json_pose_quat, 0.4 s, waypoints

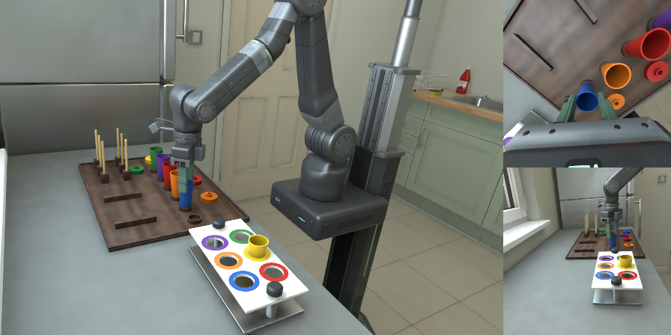R 505 -40 84, 0 0 -100, -62 -78 0, 40. Base. Camera 836 800 523, -49 -78 -39, -86 50 9
{"arm": {"position": [0.505, -0.040, 0.084], "rotation": [0.001, 0.945, -0.328, -0.001], "gripper": 0.040}, "base": [0.000, 0.000, 0.000]}

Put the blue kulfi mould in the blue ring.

{"arm": {"position": [0.505, -0.040, 0.104], "rotation": [0.000, 0.945, -0.328, 0.001], "gripper": 0.030}, "base": [0.000, -0.001, 0.000]}
